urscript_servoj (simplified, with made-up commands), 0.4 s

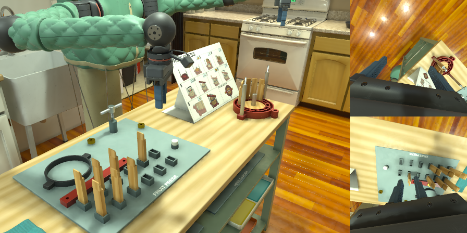R joints 94 59 -88 84 -88 95 0, 859 -506 261, -1 1 -100, 43 -90 -1, 28. L joints 97 61 -82 90 93 -104 60, 810 491 363, 0 0 -100, 51 -86 0, 110. Torso joints 699. Base. Camera 1396 -1097 615, -57 69 -45, 77 63 0
right: servoj([1.6326, 1.0253, -1.5321, 1.4638, -1.5446, 1.6585, -0.0042])
right: rq_move(190)
left: servoj([1.6963, 1.0691, -1.4240, 1.5791, 1.6271, -1.8192, 1.0511])
left: rq_move(0)
set_torso([0.699])
set_base([0.000, 0.000, 0.0000])

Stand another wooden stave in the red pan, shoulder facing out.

right: servoj([1.6045, 1.0733, -1.5415, 1.3150, -1.5743, 1.6222, 0.0982])
left: servoj([1.6926, 1.0693, -1.4256, 1.5796, 1.6255, -1.8150, 1.0508])
set_torso([0.702])
set_base([0.000, 0.000, -0.0001])
